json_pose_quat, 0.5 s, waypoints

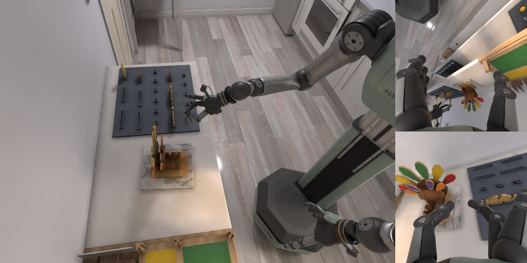R 572 -493 176, 80 -34 -49, -46 -87 -16, 26, tips 0 -23 145, 23 103 129, 0 21 147, -23 103 129. L 504 84 184, 10 -41 -91, 97 24 0, 126, tips 0 76 145, 23 -74 147, 0 -74 147, -23 -74 147. Base. Camera 909 57 954, -34 -48 -81, -85 53 4
{"right": {"position": [0.572, -0.493, 0.176], "rotation": [0.053, 0.828, -0.248, 0.500], "gripper": 0.026, "thumb": [0.000, -0.023, 0.145], "index": [0.023, 0.103, 0.129], "middle": [0.000, 0.021, 0.147], "ring": [-0.023, 0.103, 0.129]}, "left": {"position": [0.504, 0.084, 0.184], "rotation": [0.171, 0.601, 0.769, -0.134], "gripper": 0.126, "thumb": [0.000, 0.076, 0.145], "index": [0.023, -0.074, 0.147], "middle": [0.000, -0.074, 0.147], "ring": [-0.023, -0.074, 0.147]}, "base": [0.000, 0.000, 0.000]}

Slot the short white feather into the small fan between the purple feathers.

{"right": {"position": [0.464, -0.558, 0.120], "rotation": [0.103, 0.852, -0.197, 0.473], "gripper": 0.027, "thumb": [0.000, -0.022, 0.145]}}
